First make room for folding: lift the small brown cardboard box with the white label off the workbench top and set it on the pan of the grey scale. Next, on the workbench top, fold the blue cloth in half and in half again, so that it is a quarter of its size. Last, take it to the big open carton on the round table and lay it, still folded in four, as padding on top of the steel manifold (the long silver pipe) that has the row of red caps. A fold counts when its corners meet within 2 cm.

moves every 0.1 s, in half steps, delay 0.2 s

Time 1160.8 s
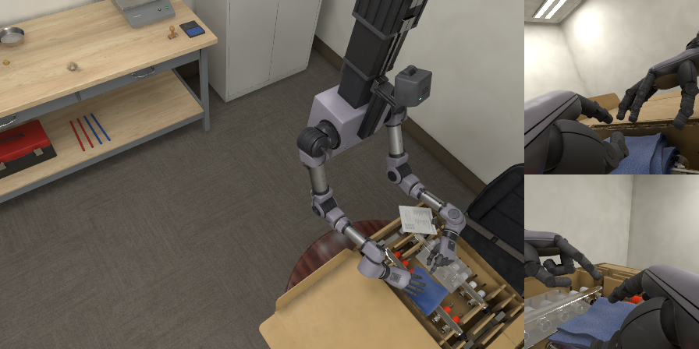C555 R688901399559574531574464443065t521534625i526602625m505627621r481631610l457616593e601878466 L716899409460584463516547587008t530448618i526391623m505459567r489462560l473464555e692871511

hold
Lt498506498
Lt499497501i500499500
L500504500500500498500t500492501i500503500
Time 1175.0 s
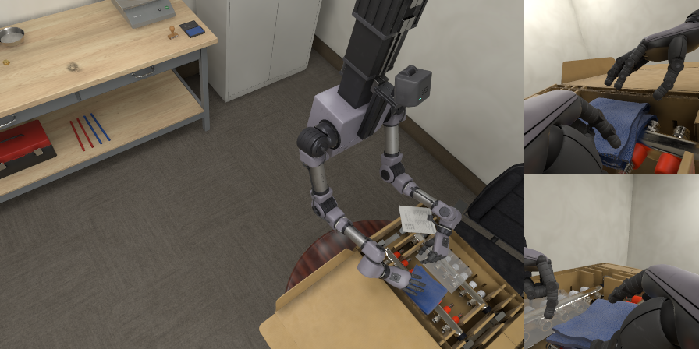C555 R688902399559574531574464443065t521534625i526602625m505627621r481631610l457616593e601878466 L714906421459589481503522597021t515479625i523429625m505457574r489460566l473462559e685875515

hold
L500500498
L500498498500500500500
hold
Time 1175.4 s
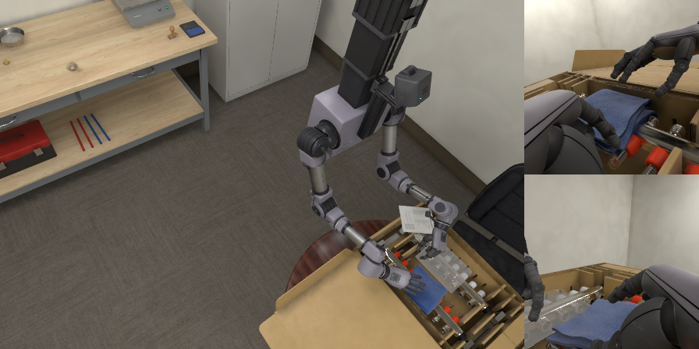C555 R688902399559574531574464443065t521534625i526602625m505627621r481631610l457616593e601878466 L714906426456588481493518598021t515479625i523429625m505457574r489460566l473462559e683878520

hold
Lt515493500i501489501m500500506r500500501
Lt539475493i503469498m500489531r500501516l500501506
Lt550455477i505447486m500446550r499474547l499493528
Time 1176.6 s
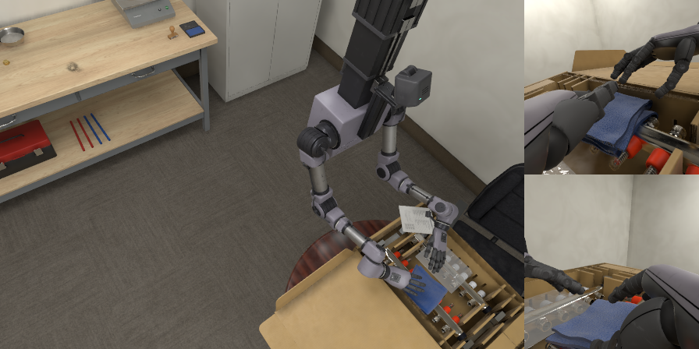C555 R688901399559574531574464443065t521534625i526602625m505627621r481631610l457616593e601878466 L713906426456588481493518598026t560400577i530361602m505355610r480360603l457384591e683877519

Lt481515509i498517510m500556442r505573445l514569459
Lt487510505i499512506r501527445
Li499506502m500502487
Lt497502502m500500493
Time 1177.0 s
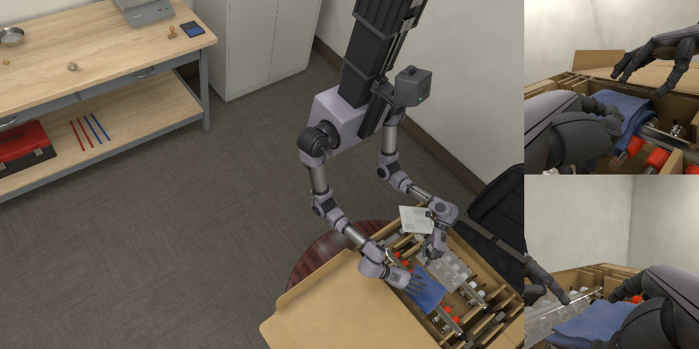C555 R688901399559574531574464443065t521534625i526602625m505627621r481631610l457616593e601878466 L713906426456588481493517598000t540417593i527384619m505459581r489461585l472457586e683877519

L500502500t498501501m500499495l500499495
L498512500t498500499
L496524502
L494530503500498502500
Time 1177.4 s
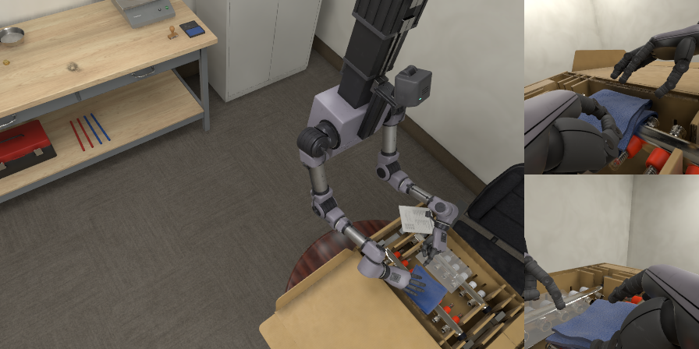C555 R688901399559574531574464443065t521534625i526602625m505627621r481631610l457616593e601878466 L713906426456588481493518598000t534422596i526390621m505460565r489463559l473465558e683877519

L496528504
L498528504
L498524504
L498520502
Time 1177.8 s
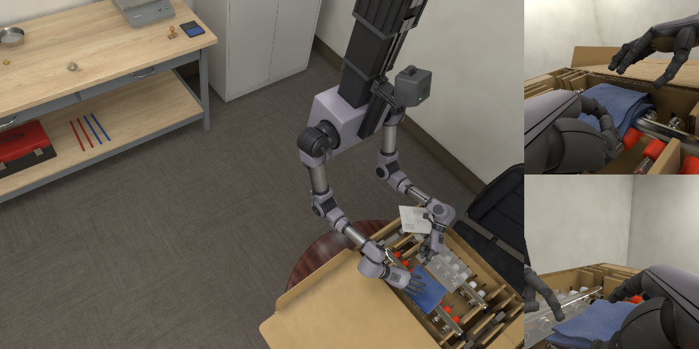C555 R688902399559574531574464443065t521534625i526602625m505627621r481631610l457616593e601878466 L713912426456587481492517598000t533422594i526390621m505460564r489463559l473464555e682878521

L500516500
L500512500
L500508500
L500506500
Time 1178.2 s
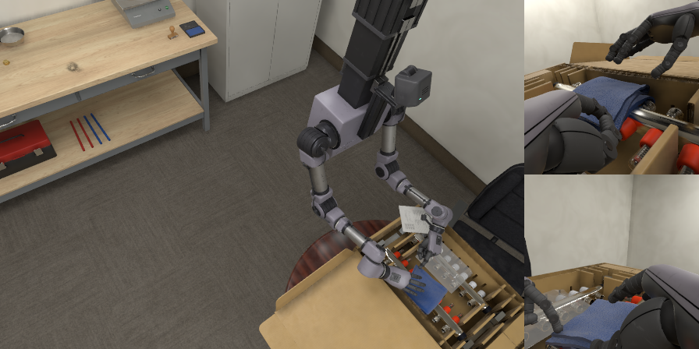C555 R688901399559574531574464443065t521534625i526602625m505627621r481631610l457616593e601878466 L712916427456588481492517598000t533422594i526390621m505460564r489463559l473464555e682878521

hold
hold
hold
L500502500500502498500
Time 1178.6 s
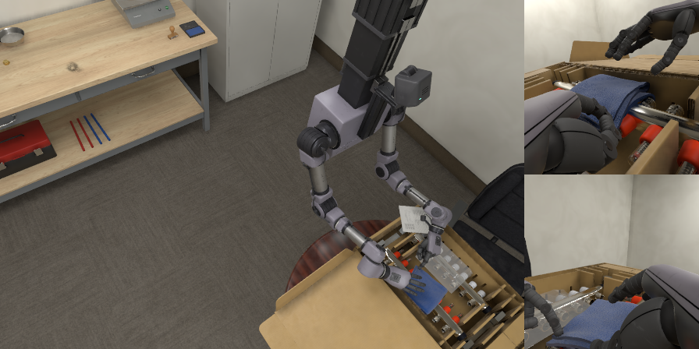C555 R688901399559574531574464443065t521534625i526602625m505627621r481631610l457616593e601878466 L713917427456588481492517598000t533422594i526390621m505460564r489463559l473464555e682878521

hold
L500502502
L502502504
L505502506
L505500506
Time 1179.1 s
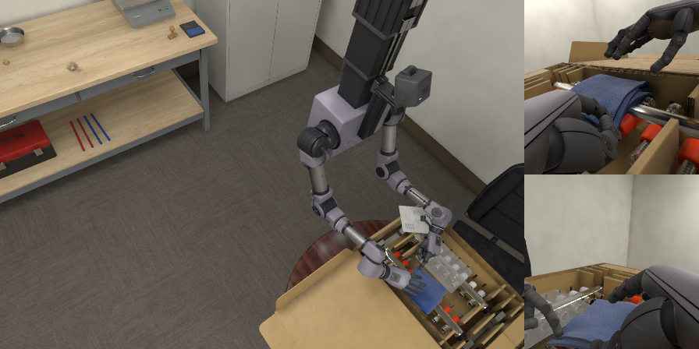C555 R688901399559574531574464443065t521534625i526602625m505627621r481631610l457616593e601878466 L713917427456588481493518598000t533422594i526390621m505460564r489463559l473464555e682878521

L505500506
L505500506
hold
L502500502
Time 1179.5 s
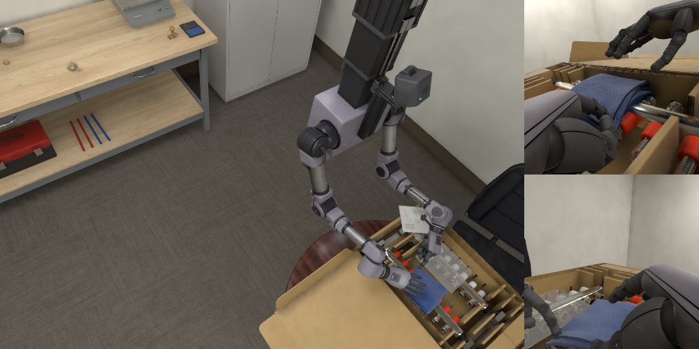C555 R688901399559574531574464443065t521534625i526602625m505627621r481631610l457616593e601878466 L713917428456588481493518598000t533422594i526390621m505460564r489463559l473464555e683879522

hold
hold
L500496500
L500492500502498500500
L500482500
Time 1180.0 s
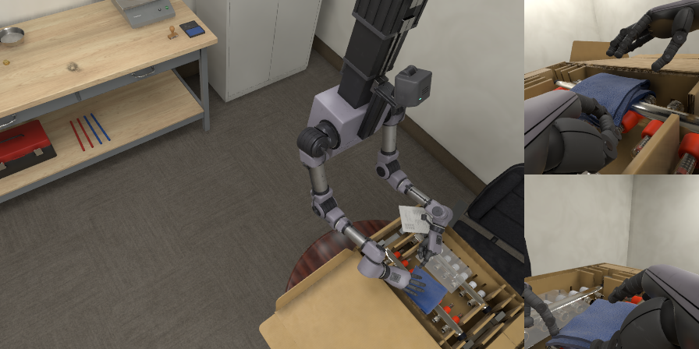C555 R688901399559574531574464443065t521534625i526602625m505627621r481631610l457616593e601878466 L714917428456588481493518598000t533422594i526390621m505460564r489463559l473464555e683879523

L504474498500500500500
L513468485490504497500
L521470470481506492500
L523482453477506488500
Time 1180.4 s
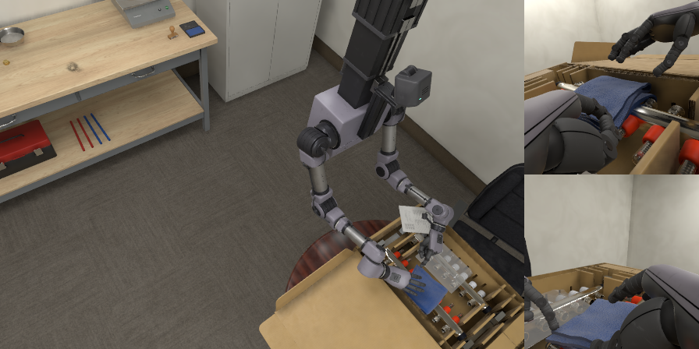C555 R688902399559574531574464443065t521534625i526602625m505627621r481631610l457616593e601878466 L714914428456588481492517598000t533422594i526390621m505460564r489463559l473464555e683879522

L522492443479506486500
L514500458485504491500
hold
hold
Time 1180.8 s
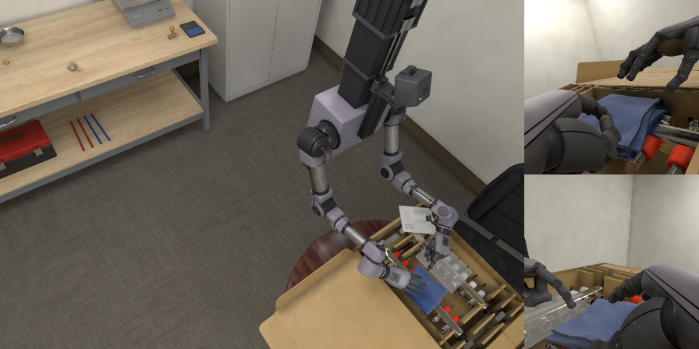C555 R688902399559574531574464443065t521534625i526602625m505627621r481631610l457616593e601878466 L719910419462588471498531595000t533422594i526390621m505460564r489463559l473464555e687876518

hold
L500498500
R500494500 L500492500
R500484500e500484500 L500484500e500486500
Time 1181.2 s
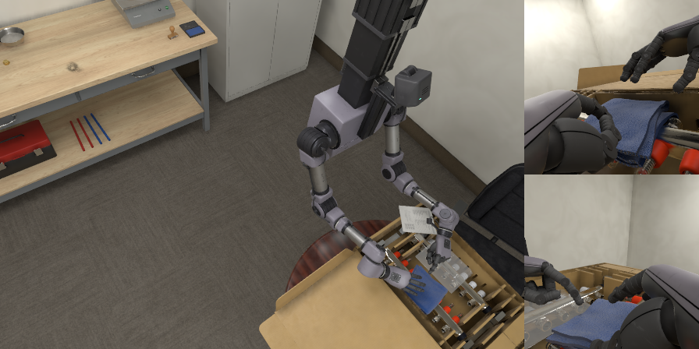C555 R688902399559574531574464443065t521534625i526602625m505627621r481631610l457616593e601878466 L719910417463587468499534594000t533422594i526390621m505460564r489463559l473464555e688875517

R500472500e500470500 L500474500e500470500
R500460500e500458500 L502462498e500458500
R500452500e500456500 L502452500e500456500
R500444500e502454500 L500444500e498456500
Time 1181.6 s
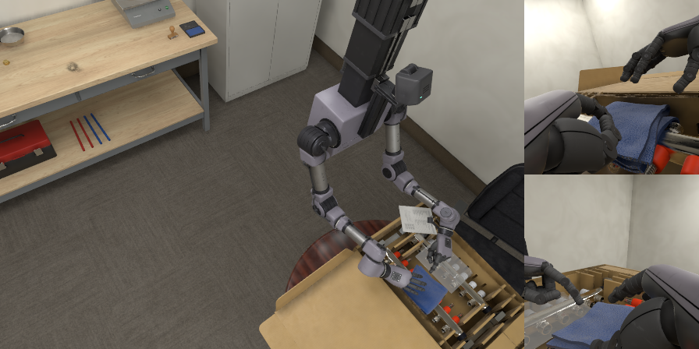C555 R688898399559574531574464443065t521534625i526602625m505627621r481631610l457616593e601876466 L719907417463587468499534594000t533422594i526390621m505460564r489463559l473464555e688872517

R500450500e502456500 L500450500e498458500
R500454500e500456500 L498454500e498456500
R500460500e500456500 L500458500e500456500
R500456500e500456500 L500456500e500456500
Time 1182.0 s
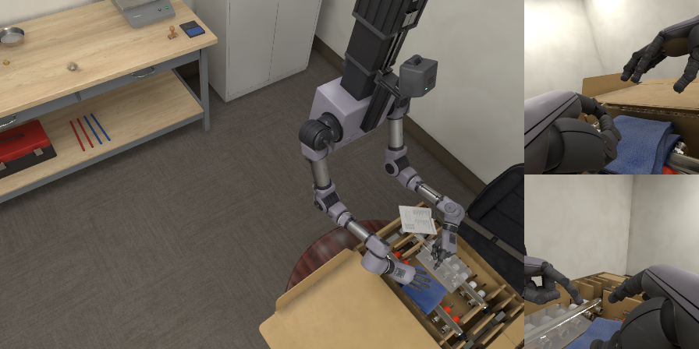C555 R688888399559574531574464443065t521534625i526602625m505627621r481631610l457616593e601866466 L720896417463587468499534594000t533422594i526390621m505460564r489463559l473464555e688863517

R500454500e500456500 L500456500e500456500
R500454500e500456500 L500456500e498456500
R500458502e500454500 L500458500e498456500
R500460500e500456500 L500458500e500456500
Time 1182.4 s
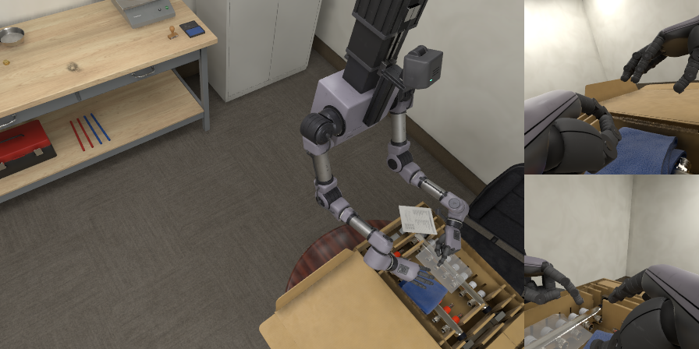C555 R688879398559574531574464443065t521534625i526602625m505627621r481631610l457616593e601858466 L720888417463587468499534594000t533422594i526390621m505460564r489463559l473464555e688854517

R500456500e500454500 L500454500e500456500
R500456500e500456500 L500456500e500456500
R500458500e500456500 L500458500e500456500
R500456500e500454500 L500456500e500456500
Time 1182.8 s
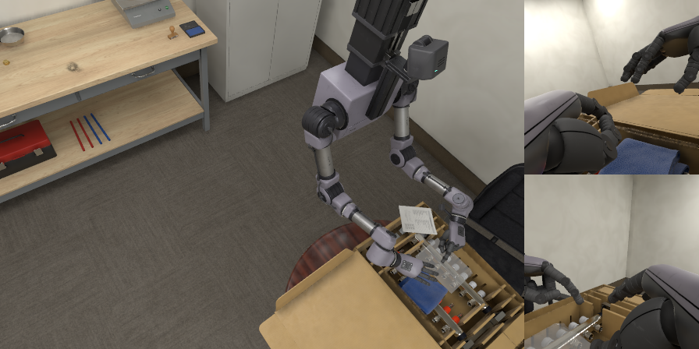C555 R688870399559574531574464443065t521534625i526602625m505627621r481631610l457616593e601848466 L719878417463587468499534594000t533422594i526390621m505460564r489463559l473464555e688845517

R500458500e500456500 L500458500e500458500
R500456500e500456500 L500456500e500456500
R500456500e500456500 L500456500e500456500
R500458500e500456500 L500460500e500456500
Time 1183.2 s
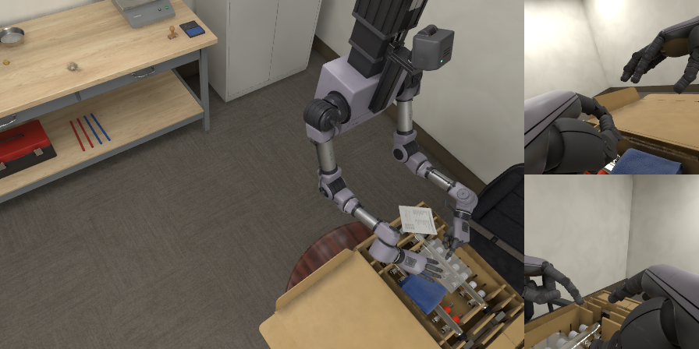C555 R688861399559574531574464443065t521534625i526602625m505627621r481631610l457616593e601839466 L720870417463587468499534594000t533422594i526390621m505460564r489463559l473464555e688836517

R500468500e498456498 L500468500e500456500
R500478500e498466498 L500478500e500468500
hold
hold
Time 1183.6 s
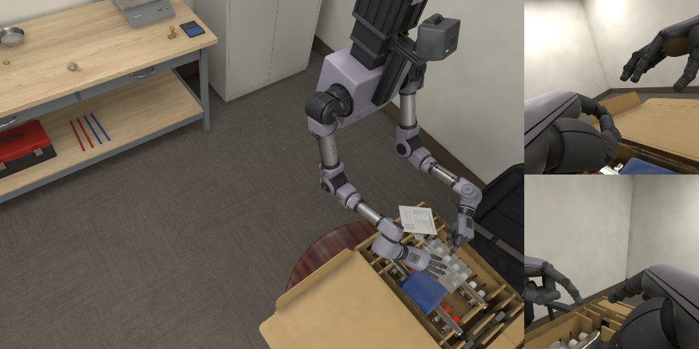C555 R688853399559574531574464443065t521534625i526602625m505627621r481631610l457616593e601830466 L719861417463587468499534594000t533422594i526390621m505460564r489463559l473464555e688827517

hold
hold
L500498500
hold
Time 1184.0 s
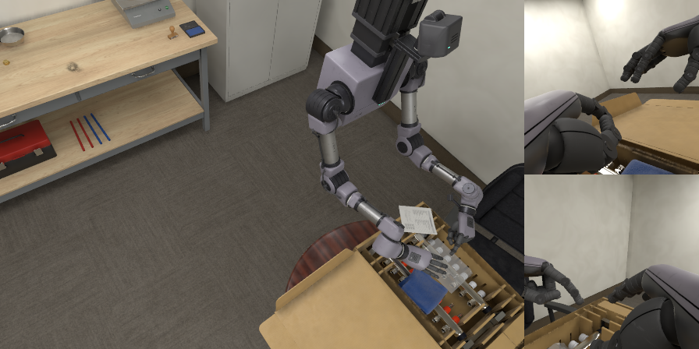C555 R688852399559574531574464443065t521534625i526602625m505627621r481631610l457616593e601828466 L720860417463587468499534594000t533422594i526390621m505460564r489463559l473464555e688825517

Lt500507508i500500501m500501505r500500501
Lt497527523i500502502m500500523r501503514l501502505
Lt490562532i500504503m500474553r500491545l501502527
Lt487576521m500441554r497453561l496478550
Lt486562506m500442535r495436547l488439544
Lt490537496m500462509r496447518l487436522
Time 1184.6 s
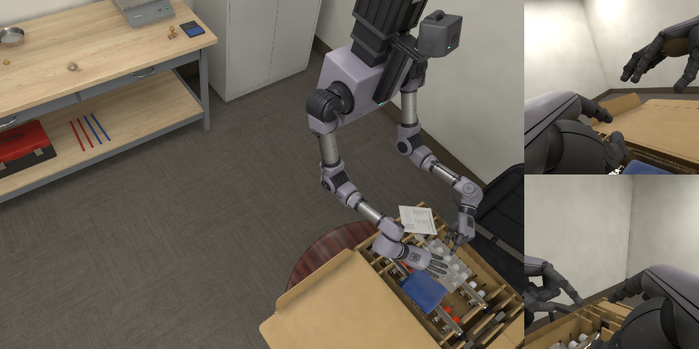C555 R688852399559574531574464443065t521534625i526602625m505627621r481631610l457616593e601828466 L719860417463587468499534594007t530447617i526391623m505460590r490466577l474468563e688825517

Li500501500m500481500r498475501l492460500
Lr499486498l496484494
hold
Ll499495498
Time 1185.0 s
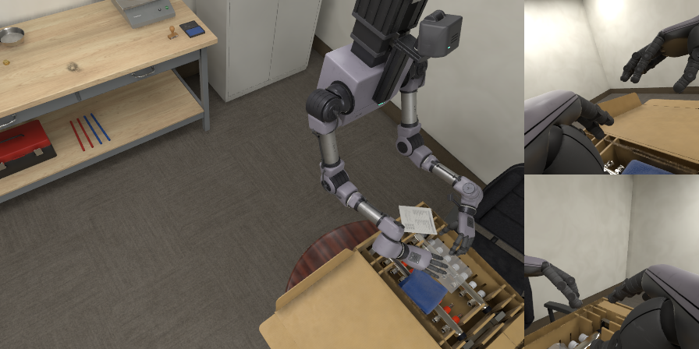C555 R688852399559574531574464443065t521534625i526602625m505627621r481631610l457616593e601828466 L719860417463587468499534594096t515511623i526394624m505400625r485403623l462405607e688825517

hold
Lr500499500
hold
hold
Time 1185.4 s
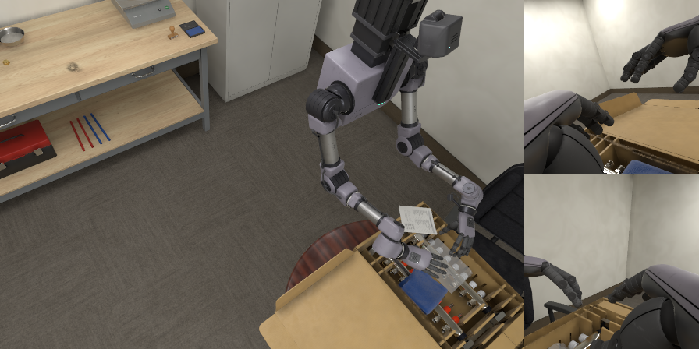C555 R688852399559574531574464443065t521534625i526602625m505627621r481631610l457616593e601828466 L720860417463587468499534594096t515512623i526395624m505394625r484394622l460398603e688825517

hold
hold
hold
hold
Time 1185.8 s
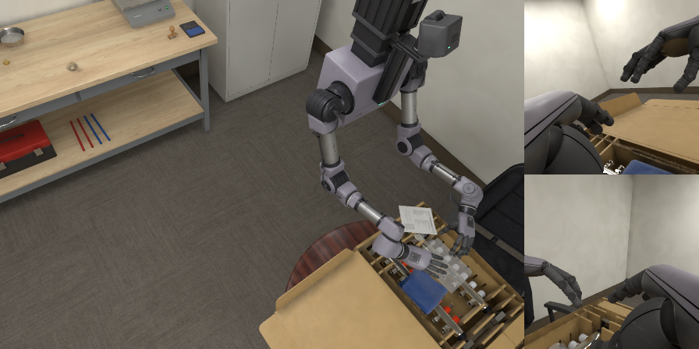C555 R688852399559574531574464443065t521534625i526602625m505627621r481631610l457616593e601828466 L720860417463587468499534594096t515512623i526395624m505394625r484394622l460398603e688825517

hold
hold
hold
hold
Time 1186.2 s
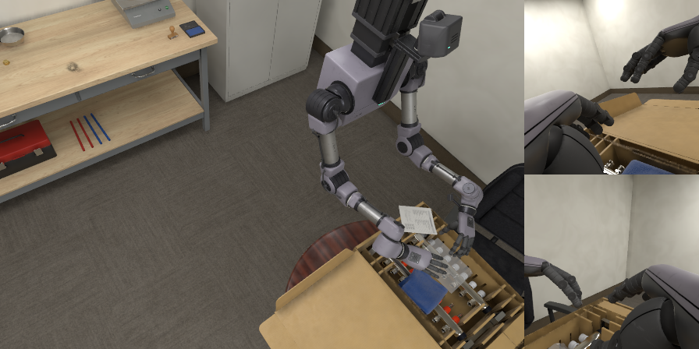C555 R688852399559574531574464443065t521534625i526602625m505627621r481631610l457616593e601828466 L720860417463587468499534594096t515512623i526395624m505394625r484394622l460398603e688825517

done
